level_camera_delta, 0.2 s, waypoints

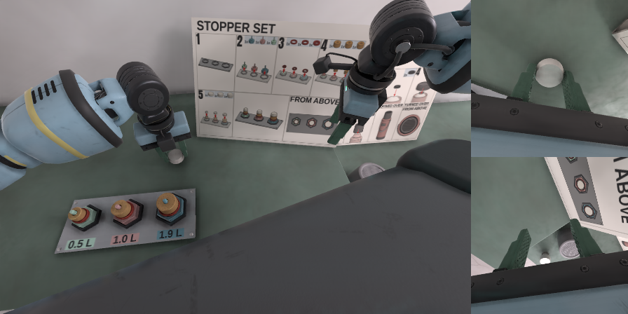R 237 340 300, 0 100 0, 33 0 95, 60. L -163 421 281, 0 100 0, 93 0 36, 40. Base. Camera 458, 0 84 54, 100 0 0

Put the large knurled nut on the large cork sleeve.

R500500500 L504468472500500500491
